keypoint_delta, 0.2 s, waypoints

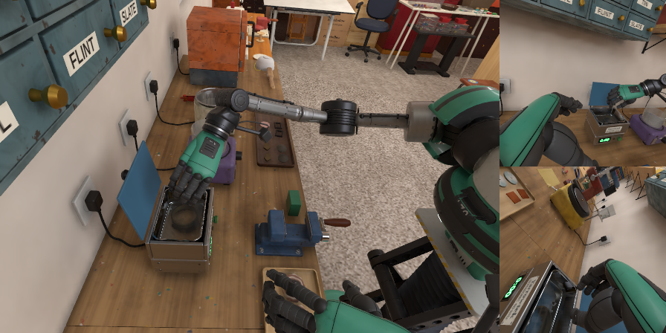R -90 475 439, -42 91 -7, -9 -11 -99, 30, tips 15 24 124, 21 69 126, 4 69 126, -12 70 122, -28 72 110. L 119 377 190, -18 59 79, 98 21 6, 96, tips 15 12 123, 21 -106 124, 4 -106 125, -13 -107 122, -28 -104 102. Camera 686, 6 66 75, 100 -8 0

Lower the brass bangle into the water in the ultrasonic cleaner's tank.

R526477513520510489507497481t500498500i500502500m500502500r500502500l500502500 L501500501499499500499499500
